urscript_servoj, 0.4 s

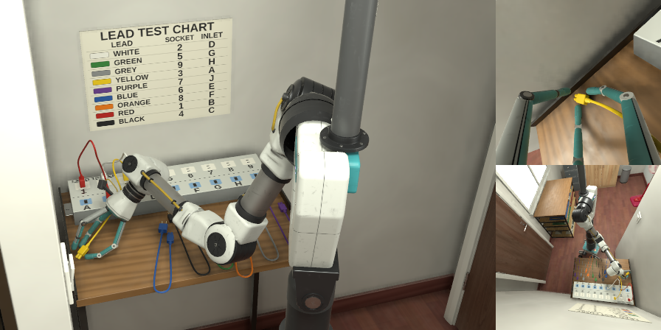R joints 22 -8 44 90 22 -84 99, 604 -360 842, 64 32 -70, -52 -48 -70, 37, tips 0 -25 199, 22 13 200, -22 12 200. Torso joints 518. Base. Camera 118 1087 2116, 2 -83 -56, -100 -5 3
servoj([0.3774, -0.1451, 0.7696, 1.5761, 0.3809, -1.4588, 1.7259])
rq_move(200)
set_thumb([0.000, -0.025, 0.199])
set_index([0.022, 0.013, 0.200])
set_middle([-0.022, 0.012, 0.200])
set_torso([0.518])
set_base([0.000, 0.000, 0.0000])

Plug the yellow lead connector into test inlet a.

servoj([0.3774, -0.1425, 0.7709, 1.5705, 0.3831, -1.4555, 1.7233])
rq_move(203)
set_thumb([0.000, -0.022, 0.199])
set_index([0.019, 0.011, 0.200])
set_middle([-0.020, 0.012, 0.200])
set_base([0.000, 0.000, 0.0001])
